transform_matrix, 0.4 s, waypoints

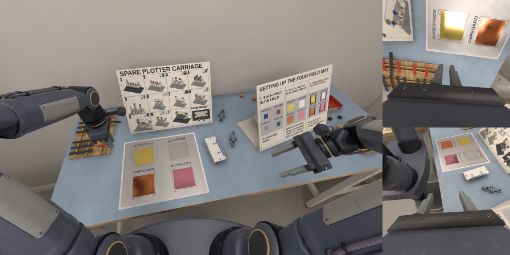R 294 -306 170, -1 73 -68, 100 0 -1, 65. L 443 291 124, 0 0 -100, -99 -17 0, 16. Base. Head -3 50. Camera 49 -5 664, 64 -3 -77, -5 -100 0
right matrix: 0.006 1.000 -0.006 0.294 0.680 0.000 0.733 -0.306 0.733 -0.009 -0.680 0.170; gripper: 0.065
left matrix: 0.171 -0.985 -0.001 0.443 -0.985 -0.171 0.003 0.291 -0.003 0.000 -1.000 0.124; gripper: 0.016
base: 0.000 0.000 0.000
head: -0.054 0.871

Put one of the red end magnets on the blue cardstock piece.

left matrix: 0.171 -0.985 -0.001 0.443 -0.985 -0.171 0.003 0.291 -0.003 0.000 -1.000 0.123
base: -0.001 0.019 -0.010
